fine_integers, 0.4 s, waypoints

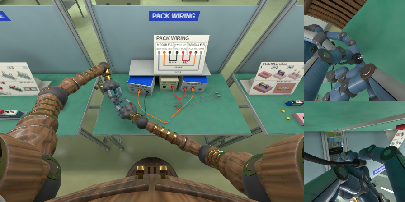R 578 255 116, 66 68 -32, -30 62 72, 0, tips 0 35 115, 25 0 179, 0 -8 140, -25 0 179. L 597 282 126, -73 -30 -62, -20 95 -23, 0, tips 0 -35 114, 19 0 181, 0 8 139, -16 2 180. Base. Head 0 56. Camera 108 3 877, 55 0 -83, 0 -100 0
57793,25539,11591,646,20621,11026,0,0,3471,11454,2518,-10,17927,-30,-778,13966,-2484,13,17893,59673,28177,12644,1100,-22571,3715,0,0,-3486,11445,1919,42,18085,-49,794,13919,-1559,178,17970,0,0,0,10,9784

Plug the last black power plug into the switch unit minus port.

57622,25368,11606,690,20589,11108,0,0,3470,12154,2520,20,17968,0,-1564,12716,-2497,2,17937,59676,28186,12650,1105,-22569,3698,0,0,-3462,12149,1085,137,17651,-29,1639,12685,-761,108,17573,0,0,-1,1,9780
